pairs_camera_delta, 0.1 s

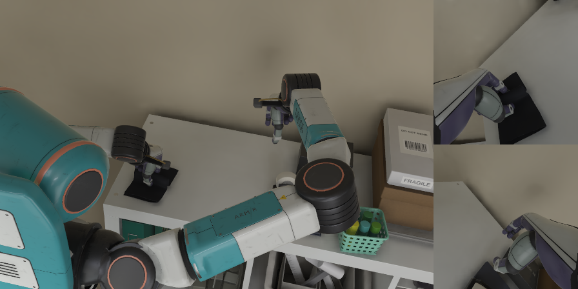R 141 -37 1362, -8 76 64, -6 -64 76, 54, tips 15 13 122, 24 82 123, 6 82 123, -9 32 78, -18 32 71. L -169 87 1420, -8 77 64, -26 60 -76, 12, tips 15 -33 122, 24 -57 122, 6 -63 123, -8 -32 78, -18 -32 70. Camera 1004, 8 -76 -64

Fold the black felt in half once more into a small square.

R: position x=+0 y=+0 z=+1 thumb thumb_x=+0 thumb_y=+0 thumb_z=+0 index index_x=+0 index_y=+0 index_z=+0 middle middle_x=+0 middle_y=+0 middle_z=+0 ring ring_x=+0 ring_y=+0 ring_z=-1 little little_x=+0 little_y=+0 little_z=+0 | L: position x=-2 y=+6 z=+1 rotation rx=-0.5 ry=-0.2 rz=+0.2 grip=-12 thumb thumb_x=+0 thumb_y=-4 thumb_z=+0 index index_x=+0 index_y=+5 index_z=-1 middle middle_x=+0 middle_y=+5 middle_z=+0 ring ring_x=+0 ring_y=+0 ring_z=-1 little little_x=+0 little_y=-1 little_z=+1
